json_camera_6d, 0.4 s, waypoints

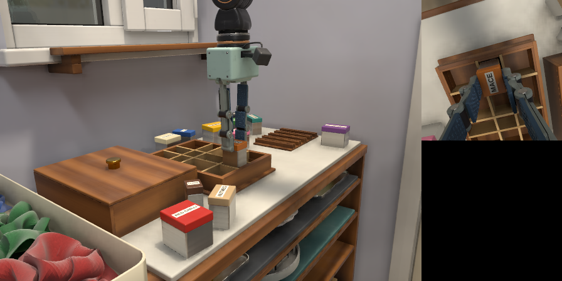R 49 -5 717, 3 96 28, -64 23 -73, 34. Camera 1080, -3 -96 -27
{"arm": {"position": [0.049, -0.005, 0.717], "rotation": [0.767, 0.155, -0.623, -0.641, 0.231, -0.732], "gripper": 0.034}}

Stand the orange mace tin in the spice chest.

{"arm": {"position": [0.050, 0.018, 0.723], "rotation": [0.767, 0.156, -0.622, -0.641, 0.231, -0.732], "gripper": 0.024}}
